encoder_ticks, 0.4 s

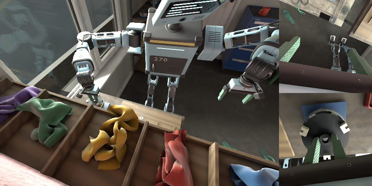R joints 120 78 -110 103 -90 79 26, 430 -471 938, 0 0 -100, -2 -100 0, 27. L joints -10 127 36 110 120 -80 38, 433 340 1122, 0 0 -100, 0 -100 0, 110. Torso joints 459. Base. Camera 940 -54 1685, -63 -12 -76, -18 98 -1
3412,2935,796,3223,1020,2950,2347,27,1930,3495,2459,3295,3411,1141,2478,110,459,0,0,2048

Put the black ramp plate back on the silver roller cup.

3401,2931,793,3219,1015,2936,2348,21,1929,3495,2459,3295,3411,1141,2478,110,459,0,0,2048
